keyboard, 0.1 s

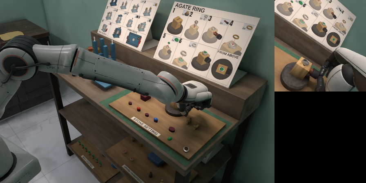R 220 588 747, 21 96 21, 73 -30 62, 0, tips 25 56 153, 27 76 155, 9 61 104, -14 57 92, -30 56 83. Camera 641, 0 55 83, 100 0 0

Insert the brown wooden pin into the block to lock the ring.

> a2 w2
